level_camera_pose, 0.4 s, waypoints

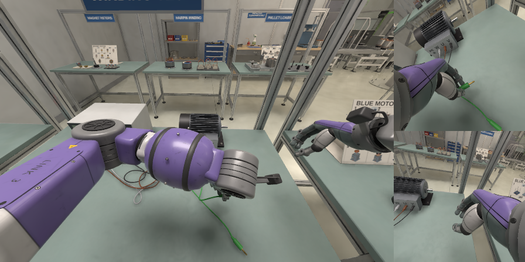R 296 280 268, -34 93 15, 39 0 92, 23, tips 15 28 124, 24 66 125, 6 66 125, -10 40 66. L 84 419 199, 7 98 -21, 15 -22 -96, 6, tips 15 -38 124, 24 -60 125, 6 -58 125, -10 -43 56. Base. Camera 522, 0 63 78, 100 0 0
R574570317466593515539500592023t500500500i500500500m500500500r500500500 L521605300507598479515478404006t500500500i500500500m500500500r500500500 B500500500

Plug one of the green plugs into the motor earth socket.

L512606311521595477558469425000t501488496i499507498m500506497
